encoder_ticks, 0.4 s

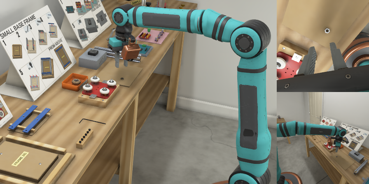R joints 10 6 93 1 80 -150, 710 -118 93, 0 1 -100, -65 -76 -1, 31. Camera -22 1576 944, 31 -82 -47, -92 -39 7
2167,2118,3110,2054,2962,343,31

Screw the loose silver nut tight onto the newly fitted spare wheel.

2187,2130,3150,2047,2909,307,31
